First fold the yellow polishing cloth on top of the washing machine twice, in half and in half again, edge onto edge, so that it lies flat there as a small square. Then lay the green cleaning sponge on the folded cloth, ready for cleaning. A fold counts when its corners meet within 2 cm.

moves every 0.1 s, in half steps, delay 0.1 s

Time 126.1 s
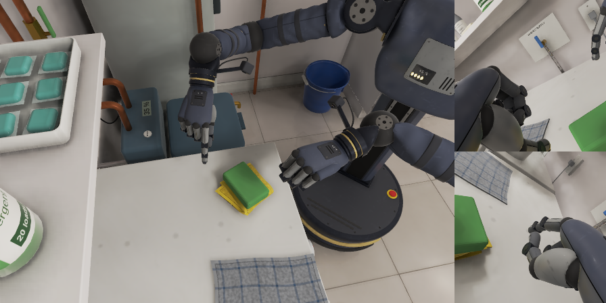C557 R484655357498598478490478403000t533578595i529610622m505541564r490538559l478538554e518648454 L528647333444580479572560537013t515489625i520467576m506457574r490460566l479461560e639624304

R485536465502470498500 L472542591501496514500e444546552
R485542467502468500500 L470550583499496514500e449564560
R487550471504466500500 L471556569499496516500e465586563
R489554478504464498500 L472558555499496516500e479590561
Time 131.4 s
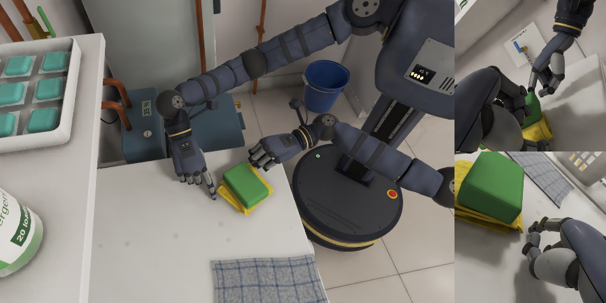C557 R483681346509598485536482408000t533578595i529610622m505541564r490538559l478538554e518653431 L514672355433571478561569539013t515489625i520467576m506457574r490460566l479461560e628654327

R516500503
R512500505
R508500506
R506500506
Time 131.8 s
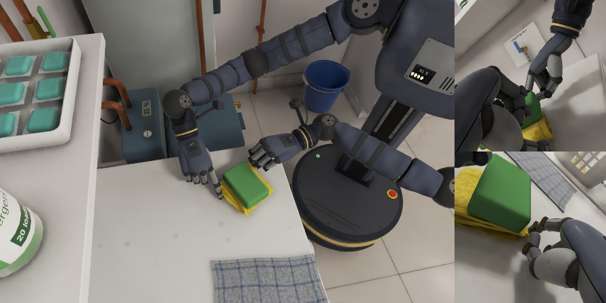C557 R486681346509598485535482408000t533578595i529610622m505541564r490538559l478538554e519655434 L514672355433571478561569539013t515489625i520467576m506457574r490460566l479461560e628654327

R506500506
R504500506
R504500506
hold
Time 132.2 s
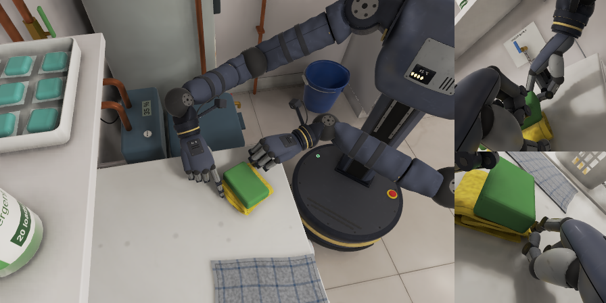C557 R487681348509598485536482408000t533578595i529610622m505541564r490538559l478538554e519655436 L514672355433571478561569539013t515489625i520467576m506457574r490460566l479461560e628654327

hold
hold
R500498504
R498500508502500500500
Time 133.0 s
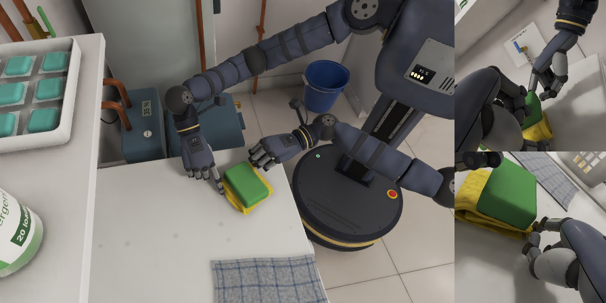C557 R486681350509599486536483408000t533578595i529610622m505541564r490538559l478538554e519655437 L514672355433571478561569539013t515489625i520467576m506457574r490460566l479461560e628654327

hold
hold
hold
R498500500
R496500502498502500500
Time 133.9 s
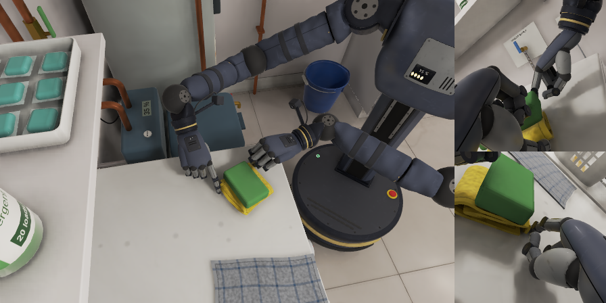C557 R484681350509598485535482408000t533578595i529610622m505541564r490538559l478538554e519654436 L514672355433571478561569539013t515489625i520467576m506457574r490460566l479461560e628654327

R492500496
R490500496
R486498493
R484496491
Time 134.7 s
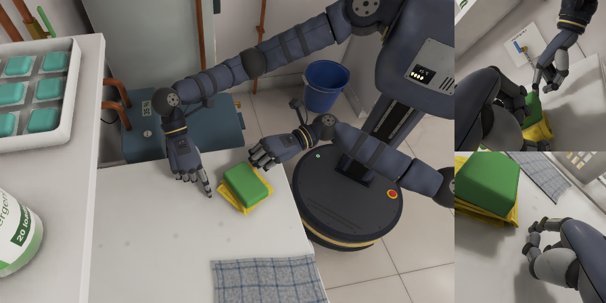C557 R479681347510598485535482408000t533578595i529610622m505541564r490538559l478538554e517651429 L514672355433571478561569539013t515489625i520467576m506457574r490460566l479461560e628654327

R500498500500500500500
hold
hold
R502500498506496490500
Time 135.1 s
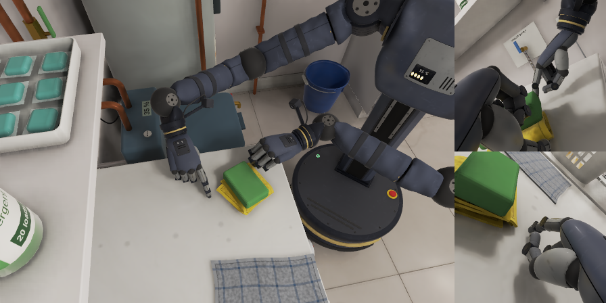C557 R479681347510598485535483408000t533578595i529610622m505541564r490538559l478538554e517651429 L514672355433571478561569539013t515489625i520467576m506457574r490460566l479461560e628654327

R504500498513492481500
R504500498517490477500
R506500498519492475500 L500500498
R508500498519492473500
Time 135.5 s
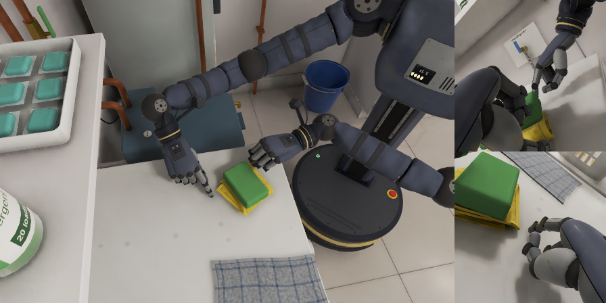C557 R480681347526596497538487408000t533578595i529610622m505541564r490538559l478538554e516644418 L514672355433571478561569539013t515489625i520467576m506457574r490460566l479461560e628654327

R510500498517492475500
R512500501515494481500
R514500505511496486500
R512500509506498492500
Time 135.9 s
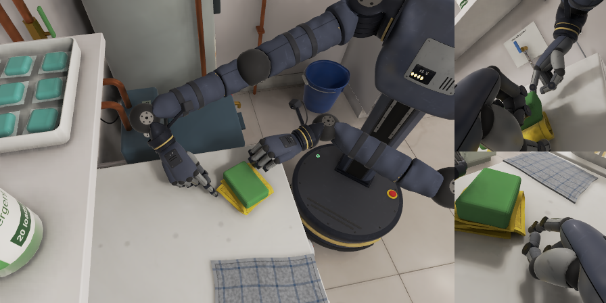C557 R484680348541591509540491409000t533578595i529610622m505541564r490538559l478538554e517634405 L514672354433571478561569539013t515489625i520467576m506457574r490460566l479461560e628654327

R512500509
R510500508
R510502508
R508500506
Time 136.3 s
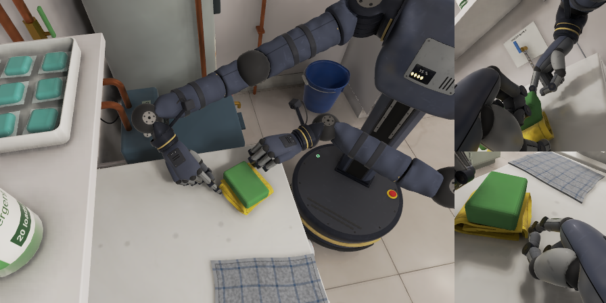C557 R485681350542590510541491409000t533578595i529610622m505541564r490538559l478538554e516639410 L514672355433571478561569539013t515489625i520467576m506457574r490460566l479461560e628654327

R508500506
hold
R504500504
hold
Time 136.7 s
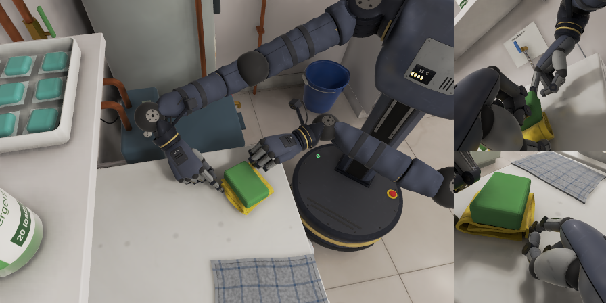C557 R486681351542590510540491409000t533578595i529610622m505541564r490538559l478538554e516641412 L514672355433571478561569539013t515489625i520467576m506457574r490460566l479461560e628654327

hold
hold
R500498502
R500496502
R500494502
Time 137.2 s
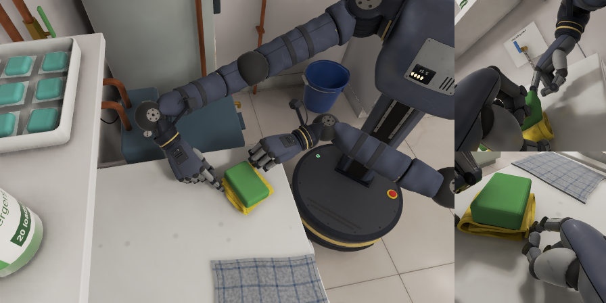C557 R486680351542590510540491409000t533578595i529610622m505541564r490538559l478538554e516642413 L514672355433571478561569539013t515489625i520467576m506457574r490460566l479461560e628654327

R502494502
R502494502
hold
R500496500
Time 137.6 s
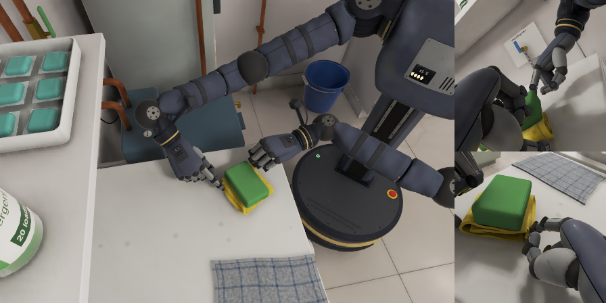C557 R487679351542590510540491409000t533578595i529610622m505541564r490538559l478538554e516642414 L514672355433571478561569539013t515489625i520467576m506457574r490460566l479461560e628654327

hold
hold
hold
R500504500
R500506500
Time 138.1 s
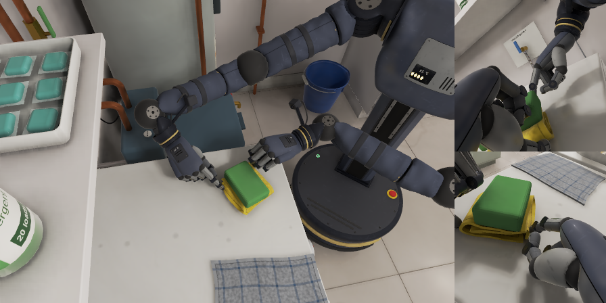C557 R486679351542590510540491409000t533578595i529610622m505541564r490538559l478538554e516642413 L514672355433571478561569539013t515489625i520467576m506457574r490460566l479461560e628654327

R500508500502500500500
R498506500
R494504498498500504500
R494504498494502508500i499500500
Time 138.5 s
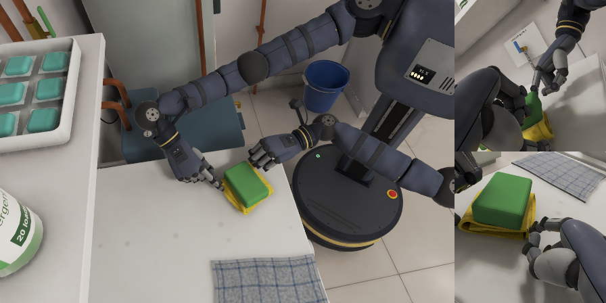C557 R486681351540591509540491409000t533578595i529610622m505541564r490538559l478538554e516641413 L514672355433571478561569539013t515489625i520467576m506457574r490460566l479461560e628654327

R492504498491504512500
R492500496489504516500
R490498492487504519500
R488496491485506521500
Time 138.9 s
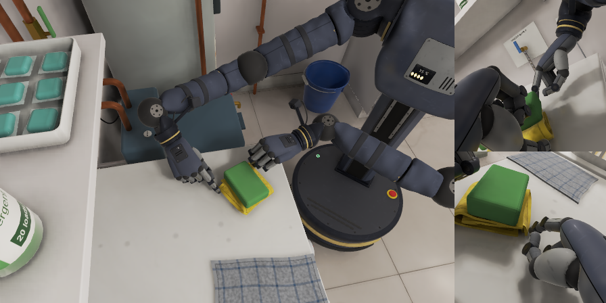C557 R483681350531595501539489409000t533578595i528610622m505541564r490538559l478538554e516646419 L514672355433571478561569539013t515489625i520467576m506457574r490460566l479461560e628654327

R486496489483508523500
R484494491485508521500
R490496494491504512500
hold
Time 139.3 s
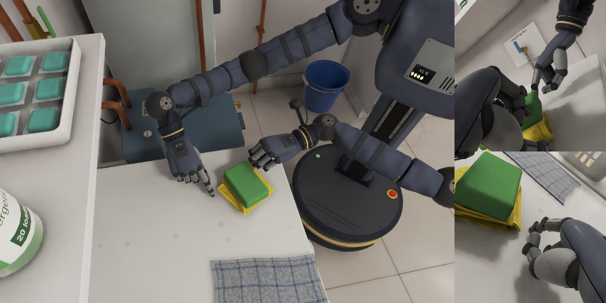C557 R480680348517598491537485408000t533578595i528610622m505541564r490538559l478538554e517649424 L514672355433571478561569539013t515489625i520467576m506457574r490460566l479461560e628654327

hold
R500500500
hold
L502498504
L504498504498498502500
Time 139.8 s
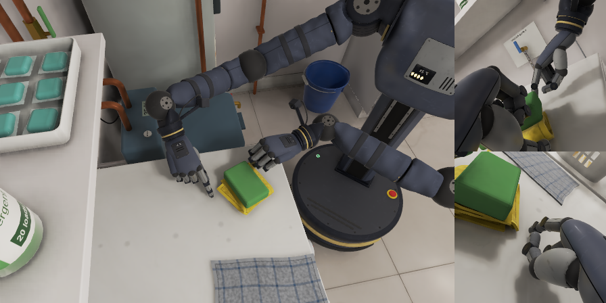C557 R480680347517598491537485408000t533578595i528610622m505541564r490538559l478538554e517649424 L514672355433571478561569539013t515489625i520467576m506457574r490460566l479461560e628654327

L506498504
L508496504
L512488505
R500500500500500502500 L514478503
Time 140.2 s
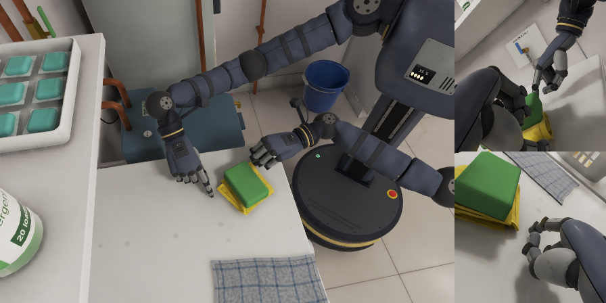C557 R480680347517598491537485408000t533578595i528610622m505541564r490538559l478538554e517649424 L516671356433570477560570539013t515489625i520467576m506457574r490460566l479461560e628655327

L518464499500500498500e503482480
L522450491500502496500e505472470
L527438471500504492500e514464459
L530432453499504488500e520452447
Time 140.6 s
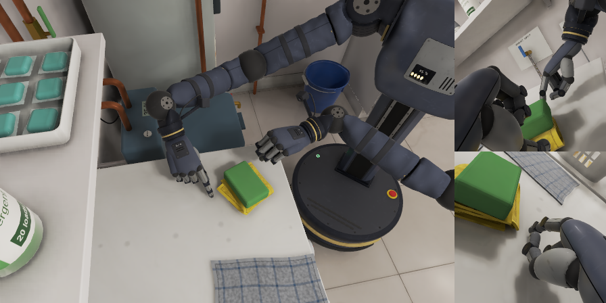C557 R480680347517598491537485408000t533578595i528610622m505541564r490538559l478538554e517649425 L521660353435572478563568538013t515489625i520467576m506457574r490460566l479461560e630649321

L531434439499504488500e525434437
L529442431498504490500e535442439
L527450423500502492500e544452444
L528458417500502492500
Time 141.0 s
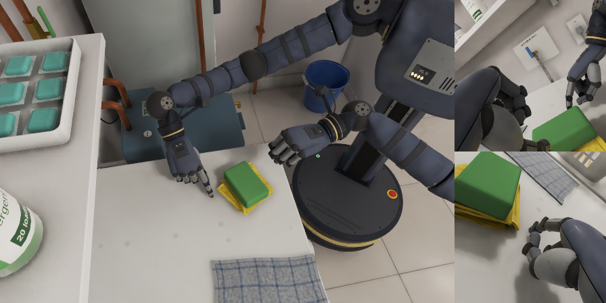C557 R480680347517598491537485408000t533578595i528610622m505541564r490538559l478538554e517649425 L527649341439577479568564536013t515489625i520467576m506457574r490460566l479461560e637637308

L528464413500502494500
L526472413500502494500
L521478421500502494500e547468466
L517484433e539472474
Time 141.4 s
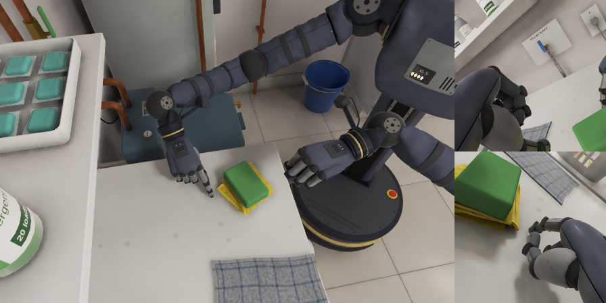C557 R480680347516598491537485408000t533578595i528610622m505541564r490538559l478538554e517649425 L532642323443580480572560535013t515489625i520467576m506457574r490460566l479461560e648630299

Re498496506 L512490450498502498500
L510494464
L505496482
R502500500
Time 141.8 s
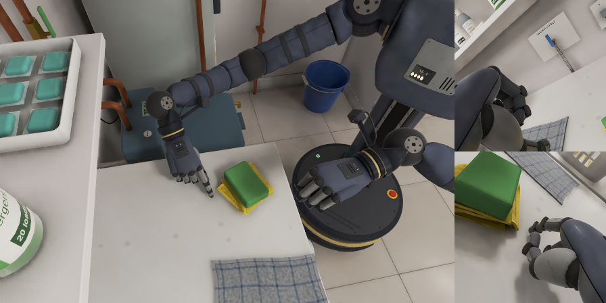C557 R480680347516598491537485408000t533578595i528610622m505541564r490538559l478538554e517649425 L535640313444580480573559534013t515489625i520467576m506457574r490460566l479461560e653628297

L500500500
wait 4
L500502500
hold
hold
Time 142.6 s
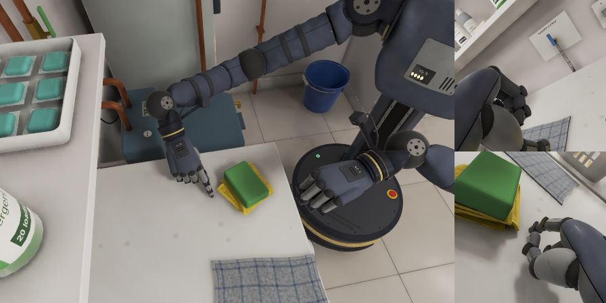C557 R480680347516598491537485408000t533578595i528610622m505541564r490538559l478538554e517649425 L535640312444580480573559534013t515489625i520467576m506457574r490460566l479461560e653628297

hold
R498484500 Lt501506500i501486533
R496466500498502500500 Lt501514500i498449550
R496444502496508502500 Lt501515500i496436542
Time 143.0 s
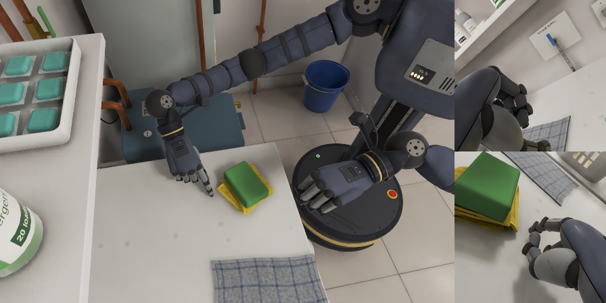C557 R480677347516598490536485408000t533578595i528610622m505541564r490538559l478538554e516648425 L535640312444580480573559534026t515495625i520453611m506457574r490460566l479461560e653628297

R496428506492514504500 Lt500510500i496452515
R495418516486520505500 Li497478499
R497416522482524505500
R501422526482524505500
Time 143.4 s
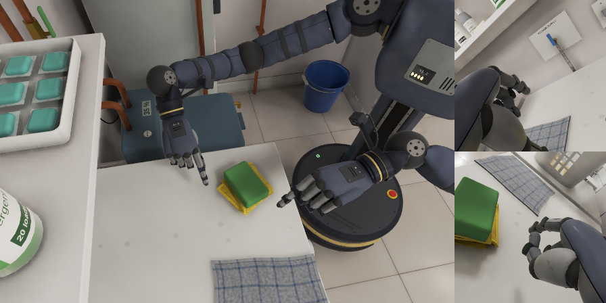C557 R478658350510597477522475406000t533578595i528610622m505541564r490538559l478538554e515647434 L535640313444580480573559534062t515505625i516401626m506457574r490460566l479461560e653628297

R503436526486522505500
R503454522490518504500 L502500500
R501468518492512504500
R500482510
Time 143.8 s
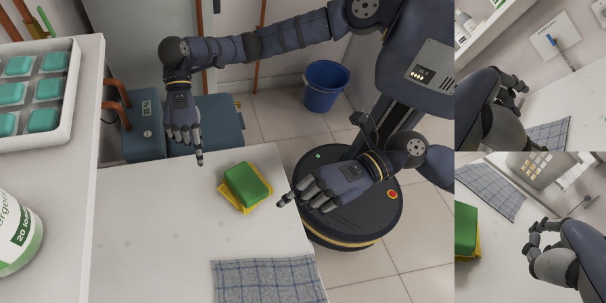C557 R479649354504595470512469406000t533578595i528610622m505541564r490538559l478538554e516647445 L535640313444580480573559534062t515505625i515401626m506457574r490460566l479461560e653628297

hold
hold
hold
hold
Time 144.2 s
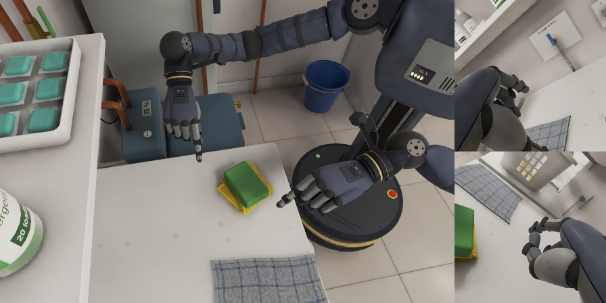C557 R479648355504595469512469406000t533578595i528610622m505541564r490538559l478538554e516647445 L535640313444580480573559534062t515505625i515401626m506457574r490460566l479461560e653628297

Rt500493507i499500500m500499504r500500501
Rt497473523i497499502m500500524r500496511l501498504
Rt490439531i494497502m499526552r499507543l501498527
Rt485425521i494496502m499559554r497540561l498521550
Rt486439506m499557534r497566548l491558545
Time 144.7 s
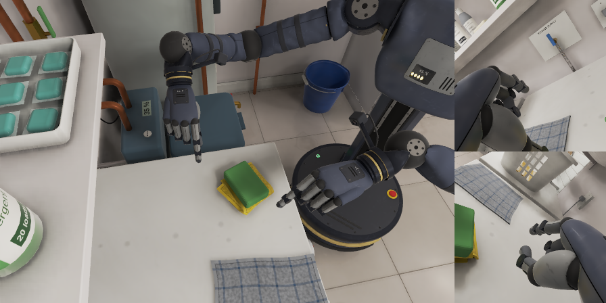C557 R479649355504595469512469406026t527538624i524607624m505550605r491536588l479533572e516647445 L535640313444580480573559534062t515505625i515401626m506457574r490460566l479461560e653628297

Rt491465497m500537509r497556520l492563521
Rt496485496m500518500r501528501l497545497
Rt498494498r501515498l501517494
hold
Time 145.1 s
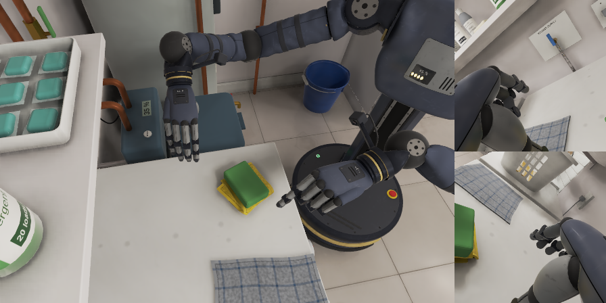C557 R479648355504595469512469406096t515489623i521604625m504604626r487601623l472601604e516647445 L535640313444580480573559534062t515505625i515401626m506457574r490460566l479461560e653628297

Rm500502500r500506499l501502499
Rl500501500
hold
Rl500502499
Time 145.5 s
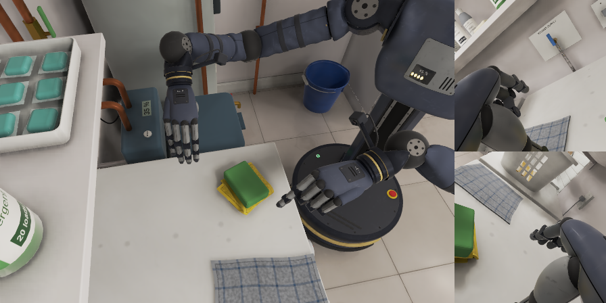C557 R479648355504595469512469406096t515488623i521604625m504606625r488607622l472603603e516647445 L535640313444580480573559534062t515505625i515401626m506457574r490460566l479461560e653628297

hold
hold
hold
hold
